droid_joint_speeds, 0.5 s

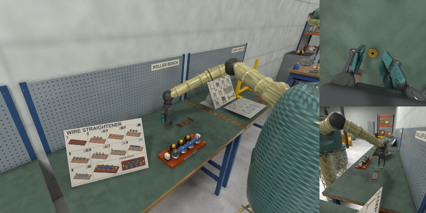R joints 105 55 49 91 -81 -61 -39, 767 -454 58, 0 0 -100, 94 -35 0, 49. Torso joints 775. Base. Camera 290 603 808, 41 -79 -46, -88 -47 2

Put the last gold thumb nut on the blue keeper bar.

[-0.08, -0.05, -0.04, -0.05, 0.00, 0.10, 0.00, 0.57, 0.000, 0.000, 0.000, 0.000]
